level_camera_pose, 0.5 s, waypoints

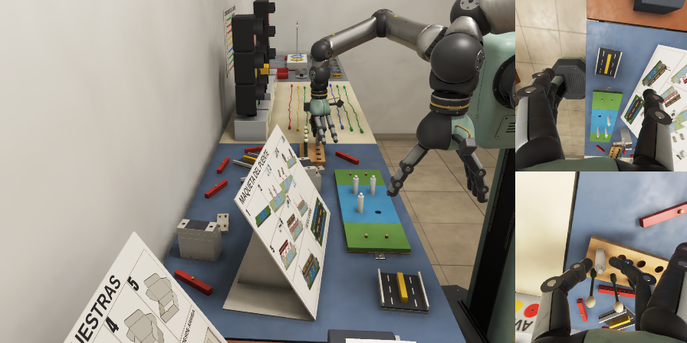R 210 574 1530, 0 100 0, 30 0 -95, 24, tips 0 -22 145, 23 103 129, 0 20 147, -23 103 129. L 312 370 691, 0 100 0, -100 0 6, 126, tips 0 76 145, 23 -74 147, 0 -74 147, -23 -74 147. Base. Camera 636, -1 43 90, 100 3 0
R552644632500600500530500405024t500500500i500500500m500500500r500500500 L578593423500600500400500506126t500500500i500500500m500500500r500500500 B500500500

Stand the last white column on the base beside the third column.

R552644632500600500530500405000t500510500i500500501m500491500r500500501
